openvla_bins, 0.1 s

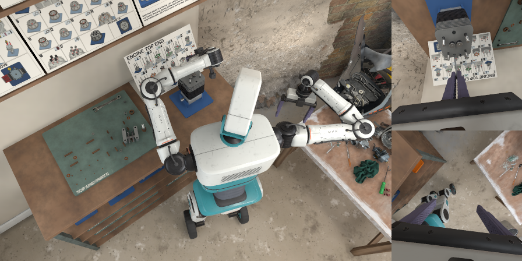R 480 -68 1484, -7 62 78, 97 23 -9, 128. L -32 -358 1460, -43 -19 88, -81 52 -28, 5. Base. Camera 1465, 2 -45 -89

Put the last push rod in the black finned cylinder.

128 128 128 128 128 128 255 128 131 135 128 128 128 0 128 128 128
